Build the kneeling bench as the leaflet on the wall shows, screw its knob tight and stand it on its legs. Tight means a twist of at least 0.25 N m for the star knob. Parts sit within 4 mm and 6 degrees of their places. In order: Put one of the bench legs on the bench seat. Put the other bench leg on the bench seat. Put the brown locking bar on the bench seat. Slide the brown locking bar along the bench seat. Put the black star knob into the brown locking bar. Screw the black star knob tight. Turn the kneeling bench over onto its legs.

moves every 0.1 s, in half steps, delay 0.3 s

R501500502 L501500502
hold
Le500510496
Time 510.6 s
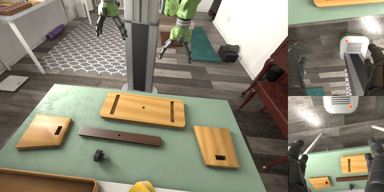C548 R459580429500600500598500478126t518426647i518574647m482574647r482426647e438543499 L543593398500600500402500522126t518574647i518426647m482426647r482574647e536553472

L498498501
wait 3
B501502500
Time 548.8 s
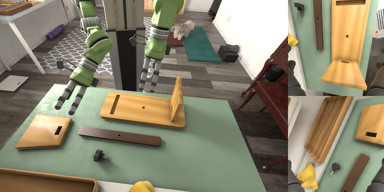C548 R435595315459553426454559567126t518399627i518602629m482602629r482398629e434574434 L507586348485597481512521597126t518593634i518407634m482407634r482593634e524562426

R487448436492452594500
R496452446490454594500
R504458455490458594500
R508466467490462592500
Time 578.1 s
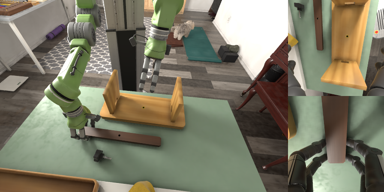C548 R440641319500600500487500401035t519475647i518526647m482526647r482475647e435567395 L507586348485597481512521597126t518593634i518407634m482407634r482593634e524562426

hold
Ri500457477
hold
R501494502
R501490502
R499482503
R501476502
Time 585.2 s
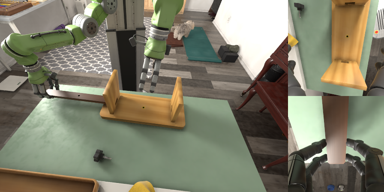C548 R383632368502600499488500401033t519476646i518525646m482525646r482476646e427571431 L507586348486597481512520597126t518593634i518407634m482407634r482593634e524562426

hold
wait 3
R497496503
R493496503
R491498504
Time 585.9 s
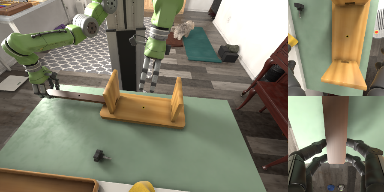C548 R383632368502600499488499401033t519476646i518525646m482525646r482476646e427571432 L507586348485597481512520597126t518593634i518407634m482407634r482593634e524562426

R489498504
R491498504
R494498502
hold
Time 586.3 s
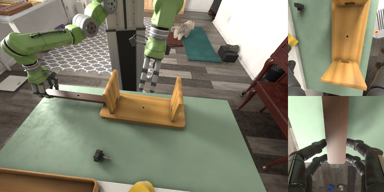C548 R382632368502600499488499401033t519476646i518525646m482525646r482476646e426571431 L507586348485597481512520597126t518593634i518407634m482407634r482593634e524562426

hold
hold
hold
L501500502500500500500
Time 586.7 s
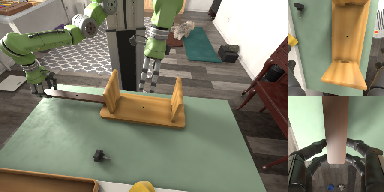C548 R381632368502600499488499401033t519476646i518525646m482525646r482476646e426571431 L507586348485597481512520597126t518593634i518407634m482407634r482593634e524562426

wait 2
L501500504e501494504
Le500492506
hold
R501500502t499529487i500457475r501540479
hold
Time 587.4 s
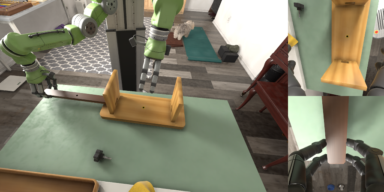C548 R381632368502600499488499401033t519476646i518525646m482525646r482476646e426571431 L507586348486597482512520597126t518593634i518407634m482407634r482593634e524562426

hold
hold
hold
hold
hold
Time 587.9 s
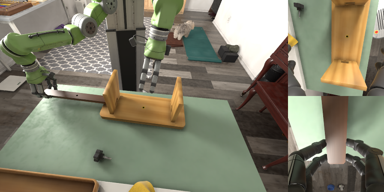C548 R380632368502600499488499401033t518476646i518525646m482525646r482476646e426571431 L507586348486597482512520597126t518593634i518407634m482407634r482593634e524561427

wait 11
Re499564496
hold
hold
hold
hold
R499498498 L500498500 B499501500
R500498494 L500498494 B497501500
R499496492 L498498490 B495502500
R497496488 L497500488 B492503500
R498496484 L497498486 B490505500
R499498481 L497498482 B489505500
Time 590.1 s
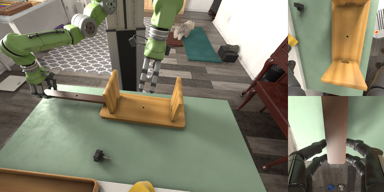C548 R380632368502600499488499401033t518476646i518525646m482525646r482476646e425571430 L507586347486597482512520597126t518593634i518407634m482407634r482593634e524561426

R497496477 L498498479 B488506500
R495498472 L496498474 B487506500
R493498471 L495498472 B486507500
R493498473 L495498472 B486507500
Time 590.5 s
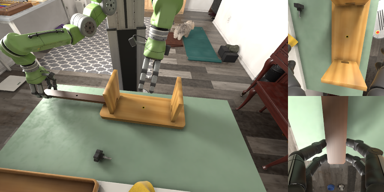C548 R380632368502600499488499401033t518476646i518525646m482525646r482476646e424571432 L506586348486597482513520597126t518593634i518407634m482407634r482593634e524560427

R495496472 L495498472 B486507500
R496494474 L496498474 B486506500
R493496473 L494498474 B486506500
R494498474 L495498476 B487506500
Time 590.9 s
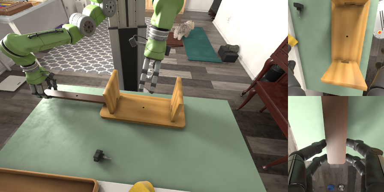C548 R380632368502600499488500401033t518476646i518525646m482525646r482476646e423570433 L507586347486597482513520597126t518593634i518407634m482407634r482593634e525559427

R496498478 L496498478 B489506500
R499496481 L497500482 B490505500
R500496483 L499500486 B491504500
R497496488 L500500489 B493503500
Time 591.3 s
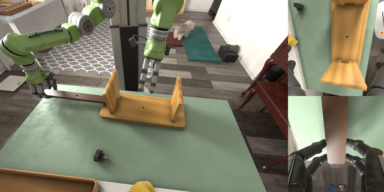C548 R380632368502600499488500401033t518476646i518525646m482525646r482476646e421570433 L507586348486597482513520597126t518593634i518407634m482407634r482593634e525557428

R498498494 L499496492 B496502500
R499498498 B498501500
hold
hold
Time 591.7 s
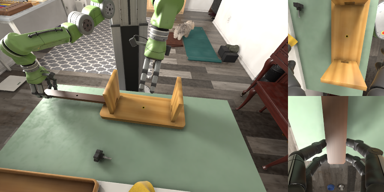C548 R381632368502600499488499401033t518476646i518525646m482525646r482476646e421569434 L507586348486597482513520597126t518593634i518407634m482407634r482593634e526556429

hold
hold
hold
R503498503
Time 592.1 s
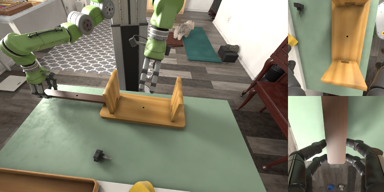C548 R380632368502600499488499401033t518476646i518525646m482525646r482476646e420569434 L507586347486597482512520597126t518593634i518407634m482407634r482593634e526556429

R506498504499502498500
R508498503
R508498503
R510498503
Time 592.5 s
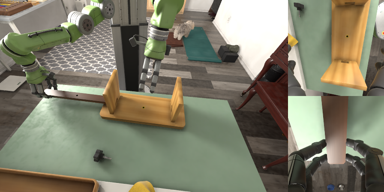C548 R380632368502600499488499401033t518476646i518525646m482525646r482476646e421569435 L507586348486597481512520597126t518593634i518407634m482407634r482593634e526556429

R511496500
R511496500
R512498502t501530487i499457475m499458478r499540480
R513498501
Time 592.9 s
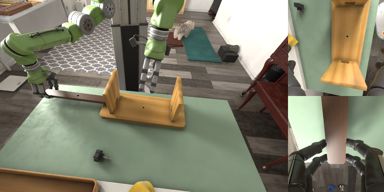C548 R382632368502600499487499401033t518476646i518525646m482525646r482476646e421569435 L507586348486597482512520597126t518593634i518407634m482407634r482593634e526556429

R515496500
R517496500
R520498501
R522498500
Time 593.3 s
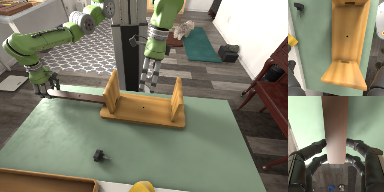C548 R384632368502600499487499401033t519476646i518525646m482525646r482476646e422569436 L507586348486597482512520597126t518593634i518407634m482407634r482593634e526556429

R523496499
R525496499
R523496499
R522498500e505510502 Le499498498
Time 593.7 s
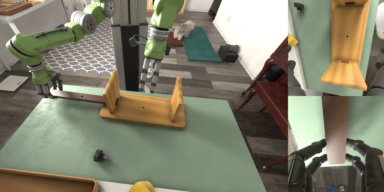C548 R388632368502600499487499401033t519476646i518525646m482525646r482476646e424569436 L507586348486597482512520597126t518593634i518407634m482407634r482593634e526556429

R515498500e504514500 Le499496498
R509498501499500498500
hold
hold
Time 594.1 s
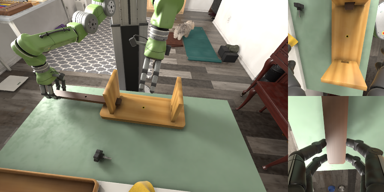C548 R393632367502600499487499401033t519476646i518525646m482525646r482476646e426570437 L507586348486597481512520597126t518593634i518407634m482407634r482593634e526556429

hold
R507498501 L500502504502500499500t500498501i500501501m500502501r500499501
R512498502 L498504505t500496503i500503502m500503502r500497502
R516496502 L494508507503500497500i500504503m500504503r500496503
R520496501 L491510510505500496500t500491505i500513507m500513507r500486507
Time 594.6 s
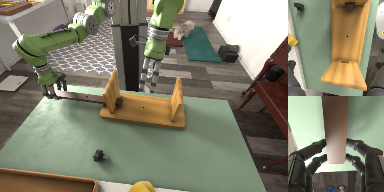C548 R394632367502600499487499401033t519476646i518525646m482525646r482476646e426571438 L507586348486597481512520597126t518593634i518407634m482407634r482593634e526555429

R524498501 L489512511507500495500t500496503i500505504m500504503r500495504
R528498500 L487514510507500495500t500496502i500506503m500506503r500494503
R528496500 L487516510507500495500t500488505i500520507m500519507r500481507
R528496500 L489516511507498495500t500498502i500503502m500501502r500499502
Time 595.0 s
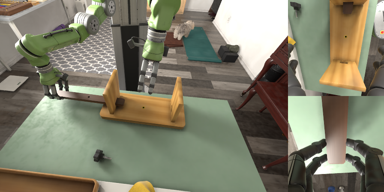C548 R397632366502600498487499401033t519476646i518525646m482525646r482476646e427571438 L506588349488598484513517598126t518588638i518413638m482412638r482587638e525555429

R528498500 L491514510506498493500t500501501m500497500r500503500
R528498500 L490516508508500493500t500502501i500497501m500498501r500502501
R528498500 L490516508509500494500t500496502i500500501m500503502
R528498500 L490518508507500495500t500492504i500503502r500496503
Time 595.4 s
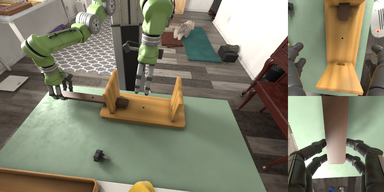C548 R402632366502600498487499401033t519476646i518525646m482525646r482476646e429571439 L503591350491599489513512598126t518578643i518427644m482425644r482574644e523555428

R528498500 L491518506507500495500t500492503i500505502m500504502r500495502
R528496500 L493518505507500495500t500496502m500504502r500494501
R528496500 L495518504505500496500r500494501
R528498500 L496522506503500497500t500497500i500505501m500505501r500494500
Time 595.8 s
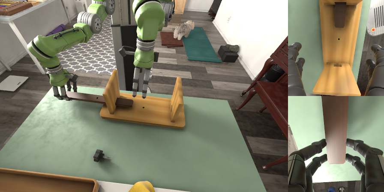C548 R408632365502600499487499401033t519476646i518525646m482525646r482476646e430571440 L500595352496600495513505599126t518578644i518422644m482422644r482577645e520554427

R525498499 L498520505t500492500i500507501m500507501r500495500
R527498498 L498520505t500495500r500495500
R528498500 L497520503500500500500t500497500i500505500m500505500r500495500
R528496500 L497520503t500495500i500504500m500504500r500495500
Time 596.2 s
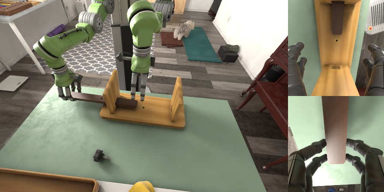C548 R414632365502600499487499401033t519476646i518525646m482525646r482476646e432570441 L499600352500600499513501599126t518572646i518427646m482427646r482569647e519554425

R527496498 L498522505t500494500i500504500m500504500r500495500
R528498500 L496522506i500504500m500506500r500495500
R528498500 L498522505t500494500i500504500m500504500r500495500
R528498500 L498524505t500496500i500506500m500506500r500495500
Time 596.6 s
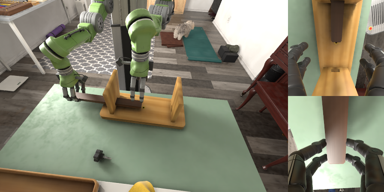C548 R419632364502600498487499401033t519476646i518525646m482525646r482476646e433570441 L498604352500600500513500599114t518565647i518435647m482435647r482562647e518556426

R527498498 L498524505t500493500i500504500r500495500
R527498498 L497524503t500497500i500506500m500506500r500495500
R528496500 L499524503t500493500r500495500
R528496500 L499524503t500492500i500506500m500506500r500495500
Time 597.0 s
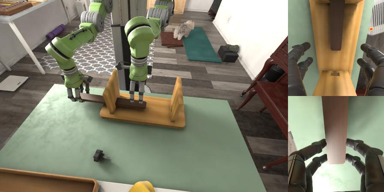C548 R424632363502600499487499401033t519476646i518525646m482525646r482476646e434570441 L497609353500600500513500599103t518558647i518440647m482440647r482557647e518559426

R530498499 L500526504r500495500
R530498499 L500526504t500494500i500506500m500506500r500495500
R528498500 L500526504t500495500r500495500
R525498499 L499526503t500495500i500506500m500506500r500495500
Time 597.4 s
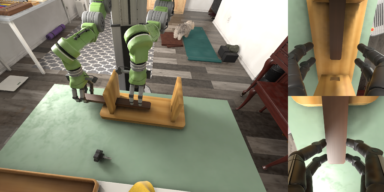C548 R430632362502600499487499401033t519476646i518525646m482525646r482476646e435569441 L497615353500600500513500599087t518550647i518447647m482447647r482551647e518562427

R523496499 L499522503t500501500r500495500
R517496500 L501518504t500501500i500505500m500505500r500495500
R513496499 L501510504t500498500i500505500m500505500
L501506504t500499500i500502500m500501500
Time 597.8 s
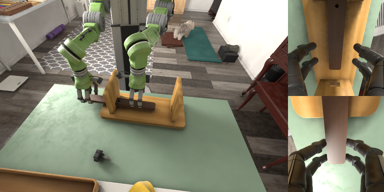C548 R436632362502600498487499401033t519476646i518525646m482525646r482476646e436569440 L496621353500600500513500599074t518543647i518453647m482453647r482545646e518565427

R505498502 Lt500491500i500512499m500512499r500487499
Lt500498500i500502500m500502500r500499500
Lt500493499i500509499m500509499r500494499
R501496502 Lt500502500i500497500m500497500r500506500
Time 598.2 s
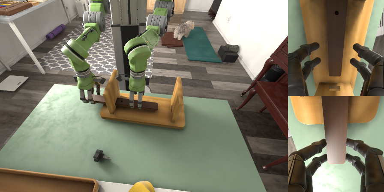C548 R439632361502600499487499401033t519476646i518525646m482525646r482476646e437569440 L496624353500600500513500599069t518542647i518458647m482458647r482540647e518566428

hold
hold
L503500503
Lt500501500
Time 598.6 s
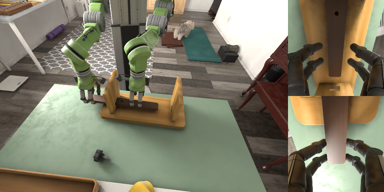C548 R439632361502600499487499401033t519476646i518525646m482525646r482476646e437569440 L496624353500600500513500599055t518536646i518465646m482465646r482535646e518566428

Li500499500m500499500
hold
hold
L499504503
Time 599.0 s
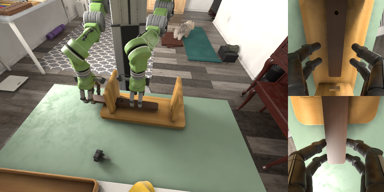C548 R439632361502600499487499401033t519476646i518525646m482525646r482476646e437569440 L496625353500600500513500599063t518540647i518461646m482460646r482540646e518566428

L497510503
L496520501
L494524502
L495526504
L496520501
L498514501
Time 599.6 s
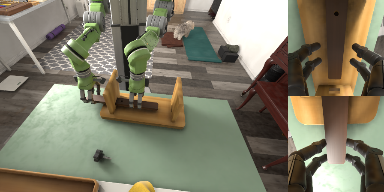C548 R439632361502600499487499401033t519476646i518525646m482525646r482476646e437569440 L496627353500600500513500599064t518540647i518460646m482460646r482540646e517567428

L498508501
hold
hold
hold
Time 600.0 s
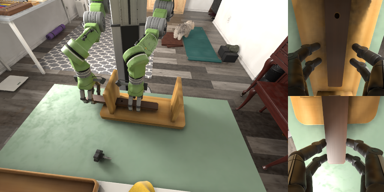C548 R439632361502600499487499401033t519476646i518525646m482525646r482476646e437569440 L495632353500600500513500599064t518540647i518460646m482460646r482540646e517569427

Lt500494500i500506500m500506500r500495500
Lt500489500i500511500m500511500r500489500
Lt500488500i500512500m500512500r500488500
Lt500488500i500512500m500512500r500488500
Lt500488500i500512500m500512500r500489500
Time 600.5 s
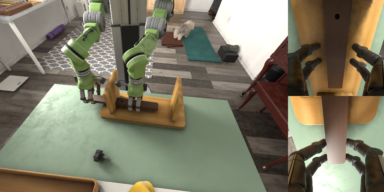C548 R439632361502600499487499401033t519476646i518525646m482525646r482476646e437569440 L494633353500600500513500599061t518539647i518461646m482461646r482539646e517569427

Ri500456474m500458477 Lt500495500i500508500m500508500
Lt500488495i500516494m500517494r500485495
Lt500477490i500533485m500533485r500469486
Lt500468484i500543476m500543476r500458477
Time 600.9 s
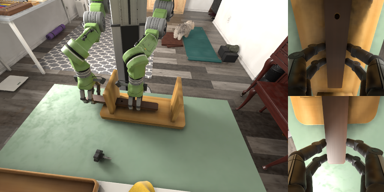C548 R439632361502600499487499401033t519476646i518525646m482525646r482476646e437569440 L494633353500600500513500599037t518526647i518473647m482473647r482527646e517569427

Li500542477
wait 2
R501498502500500500500t500516495i500475490m500477492r500522493 Lr500460479
Rt500499500i500499500m500499500r500501500
Ri500501500m500501500r500499500
Rt500499500i500501500m500501500
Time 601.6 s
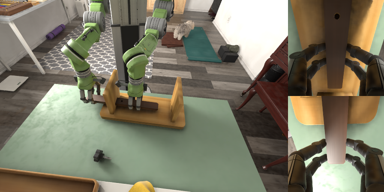C548 R439632361502600499487499401033t519476646i518525646m482525646r482476646e437569439 L494633353500600500513500599033t518524646i518475646m482475646r482524646e517569427

Rt500499500i500501500m500501500r500499500
Rt500498500i500502500m500502500r500498500
Rt500491500i500508500m500508500r500491500
Rt500487500i500513500m500514500r500487500
Rm500511500r500488500
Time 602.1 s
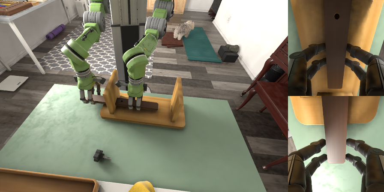C548 R439632361502600499487499401039t519473647i518528647m482528646r482473647e437569439 L494633353500600500513500599033t518524646i518475646m482475646r482524646e517569427

Rr500493500
hold
hold
hold
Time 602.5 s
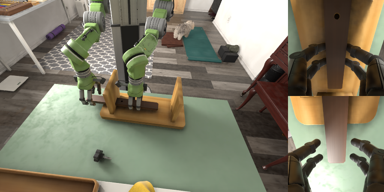C548 R439632361502600499487499401063t519460647i518540647m482540646r482461647e437569439 L494633353500600500513500599033t518524646i518475646m482475646r482524646e517569427

hold
L505498502
L512498502
L520496501
R501498504 L523496499
L525498499
L530498499
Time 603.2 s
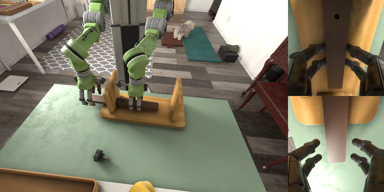C548 R439632361502600499487499401065t519460647i518541647m482541646r482459647e437569439 L495633353500600500513500599033t518524646i518475646m482475646r482524646e517569428

L532498498
L530498499
L530498499
L530498499
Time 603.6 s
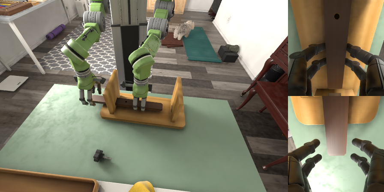C548 R439632361502600499487499401065t519460647i518541647m482541646r482459647e437569440 L501633353500600500513500599033t518524646i518475646m482475646r482524646e520570428

L525498499
L522498500
L515498500
hold
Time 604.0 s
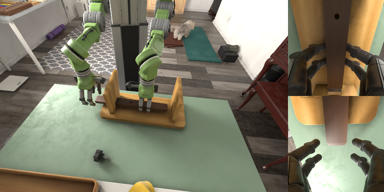C548 R439632361502600499487499401065t519460647i518541647m482541646r482459647e437569440 L507633352500600500513500599033t518524646i518475646m482475646r482524646e522570428

L503496503
hold
hold
L501498502
